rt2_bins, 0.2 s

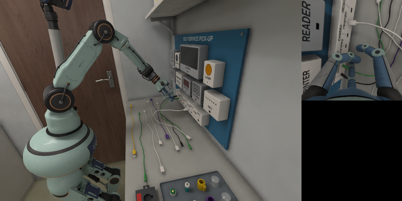R 578 131 162, 58 -39 -71, -64 31 -70, 23, tips 0 16 124, 18 11 147, -18 10 147. Base. Camera 319 -678 539, 12 90 -42, 98 -17 -9

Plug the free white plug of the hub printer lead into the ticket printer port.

0 129 93 129 132 122 103 214 128 128 127 128 128 128 128 128 128 128 128 128
